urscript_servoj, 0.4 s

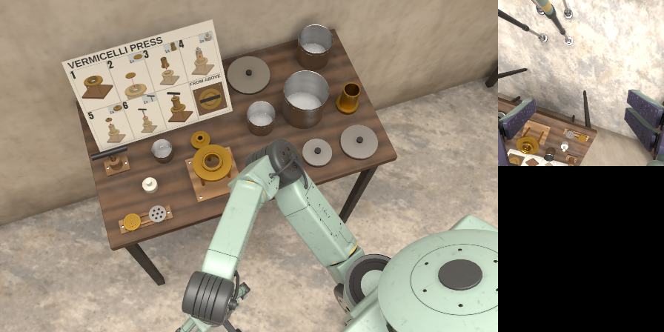R joints 3 116 -50 108 -50 115 -57, 389 289 340, 0 0 -100, 0 100 0, 120. Torso joints 580. Base. Camera 244 327 1419, 30 -25 -92, -65 -76 0
servoj([0.0584, 2.0165, -0.8761, 1.8838, -0.8686, 2.0010, -0.9940])
rq_move(0)
set_torso([0.580])
set_base([0.000, 0.000, 0.0000])

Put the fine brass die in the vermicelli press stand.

servoj([0.0578, 2.0183, -0.8750, 1.8838, -0.8667, 2.0007, -0.9915])
set_base([0.082, 0.016, -0.1245])
